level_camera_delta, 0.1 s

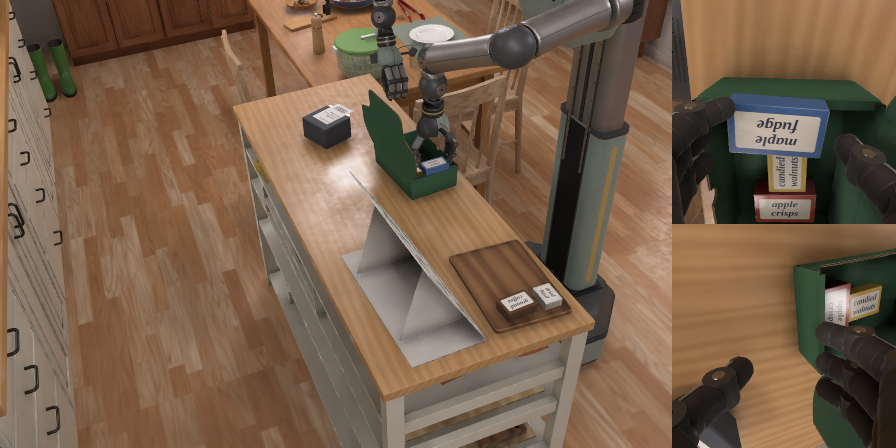R 101 1090 1985, 8 92 -38, 36 -38 -85, 44, tips 0 -31 145, 23 30 147, 0 30 147, -23 30 147. L 196 1148 1699, 1 100 0, -93 1 -37, 86, tips 0 46 145, 23 -42 147, 0 -58 147, -23 -58 147. Base. Camera 1259, -4 63 78, 100 7 0

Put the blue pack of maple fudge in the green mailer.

R500500500500500500501t500500500i500500500r500500500 L501500500500500500501t500500500i500499500m500499500r500500500 B500500500
